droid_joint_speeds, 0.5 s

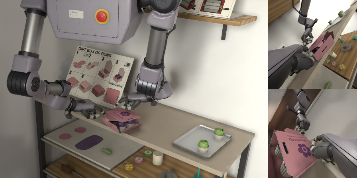R joints 7 -9 73 53 -84 -98, 384 -5 58, -1 41 -91, -2 91 41, 0, tips 32 78 94, 27 111 121, 5 40 64, -11 38 58, -27 36 55. L joints -31 1 103 68 -37 -94, 284 135 37, 40 -18 -90, -60 69 -41, 0, tips 33 -78 95, 26 -109 122, 5 -40 63, -11 -38 58, -27 -36 55. Torso joints 680. Base. Camera -1046 -421 764, 90 24 -36, 28 -96 4

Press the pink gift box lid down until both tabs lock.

[0.00, 0.00, 0.00, 0.00, 0.00, 0.00, 1.00, 0.000, 0.000, 0.000, 0.000, -0.002, 0.002, 0.000, 0.000, 0.000, 0.000, 0.000, 0.000, 0.000, 0.000, 0.000, -0.02, -0.02, 0.07, -0.08, -0.03, 0.08, 1.00, 0.000, 0.000, 0.000, 0.000, 0.000, 0.000, 0.000, 0.000, 0.000, 0.000, 0.000, 0.000, 0.000, 0.000, 0.000, 0.000, 0.000, 0.000, 0.000]
